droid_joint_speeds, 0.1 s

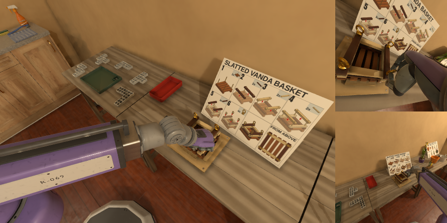R joints 35 77 26 0 -41 1, 554 -329 878, -1 2 -100, 81 -58 -2, 0, tips 17 38 104, 19 58 104, 7 36 86, -9 31 78, -18 32 70. Torso joints 697. Base. Camera 228 -480 1485, 51 45 -73, 54 -83 -14

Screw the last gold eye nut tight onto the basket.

[-0.40, 0.02, 0.050, -1.54, -0.77, 2.93, 1.00, 0.000, 0.000, 0.000, 0.000, 0.000, 0.000, 0.000, -0.002, -0.009, 0.000, 0.000, 0.000, 0.002, -0.002, -0.012, 0.000, 0.000, 0.000, 0.00]
